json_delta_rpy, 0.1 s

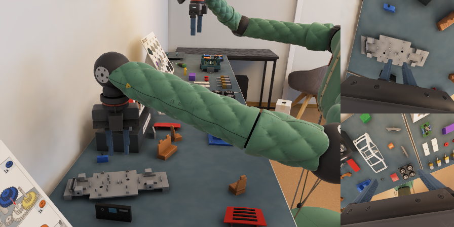R 739 -36 1187, 0 0 -100, 0 -100 0, 110. L 751 730 967, 0 0 -100, -89 -45 0, 27. Camera 418 1312 1336, 29 -88 -38, -95 -32 1

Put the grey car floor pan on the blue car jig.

{"left": {"position": {"x": 0.0, "y": -0.4, "z": -13.4}, "rotation": {"roll": 0.1, "pitch": -0.2, "yaw": 0.0}, "grip": 0.18}}
